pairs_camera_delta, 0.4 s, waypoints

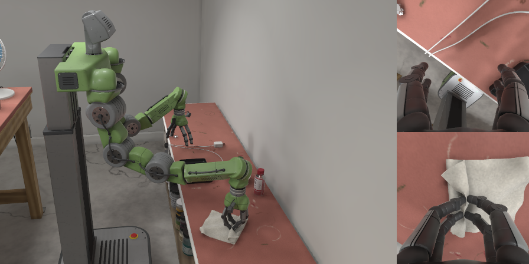R 146 367 1494, -2 92 40, -93 -17 34, 0, tips 17 0 146, 18 15 146, -18 9 147, -18 -6 147. L -106 39 2092, -2 92 40, 75 28 -60, 126, tips 18 74 147, 18 -74 147, -18 -74 147, -18 74 147. Camera 956, 2 -92 -40

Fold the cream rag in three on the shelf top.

R: position x=+0 y=-3 z=-2 rotation rx=+0.0 ry=-0.1 rz=+0.3 grip=+3 thumb thumb_x=+1 thumb_y=-19 thumb_z=-1 index index_x=+0 index_y=+4 index_z=-1 middle middle_x=+0 middle_y=+9 middle_z=-2 ring ring_x=+0 ring_y=-12 ring_z=-2 | L: position x=+0 y=+0 z=+0 rotation rx=-0.2 ry=+0.1 rz=-0.1
